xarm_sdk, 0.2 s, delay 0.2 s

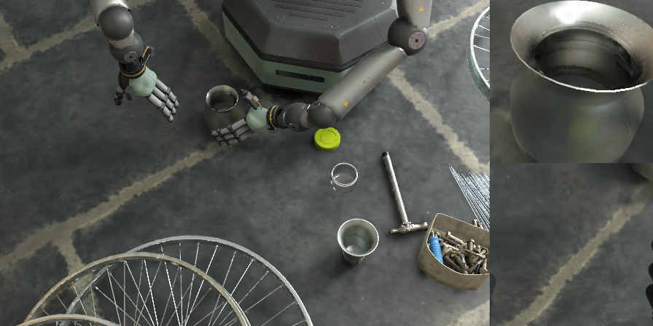R 520 -354 225, 0 0 -100, 0 100 0, 126, tips 0 -75 145, 23 74 147, 0 74 147, -23 74 147. L 401 -170 65, -17 -87 -46, -98 17 3, 126, tips 0 82 141, 23 -81 142, 0 -81 142, -23 -81 142. Camera 1377 206 1587, -47 -17 -86, -25 97 -6
right.set_servo_cartesian([520.2, -353.9, 225.4, 179.9, -0.1, -180.0])
right.set_gripper_position(850)
right.move_thumb(0.0, -75.3, 145.1)
right.move_index(23.0, 73.6, 146.7)
right.move_middle(0.0, 73.6, 146.7)
right.move_ring(-23.0, 73.6, 146.7)
left.set_servo_cartesian([400.9, -169.6, 65.1, 176.9, -62.5, -97.3])
left.set_gripper_position(850)
left.move_thumb(0.0, 82.4, 140.8)
left.move_index(23.0, -81.1, 142.4)
left.move_middle(0.0, -81.0, 142.2)
left.move_ring(-23.0, -81.0, 142.3)

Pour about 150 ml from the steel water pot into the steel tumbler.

right.set_servo_cartesian([520.3, -353.9, 225.5, 180.0, 0.0, -180.0])
left.set_servo_cartesian([409.5, -123.0, 114.0, 176.8, -62.6, -97.3])
left.move_thumb(0.0, 91.3, 134.5)
left.move_index(23.0, -89.7, 136.2)
left.move_middle(0.0, -89.6, 136.1)
left.move_ring(-23.0, -89.7, 136.1)
